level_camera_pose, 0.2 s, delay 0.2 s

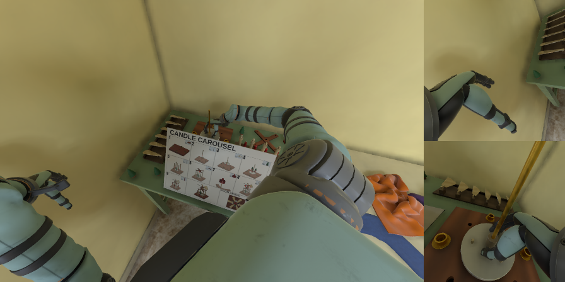R 3 600 546, -26 91 -32, -77 0 63, 36, tips 12 15 104, 20 63 105, 5 64 105. L -399 403 141, 0 100 0, 66 0 -75, 81, tips 13 10 103, 18 -89 104, 3 -90 105. Base. Head -41 49. Camera 667, 2 77 64, 100 -3 0
R501650387474591468423500563036t500500500i500500500m500500500 L400601285500600500566500425081t500500500i500500500m500500500 B500500500 E500500

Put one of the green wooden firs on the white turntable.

R501649387474591468423500563038t500499500i500501500m500501500
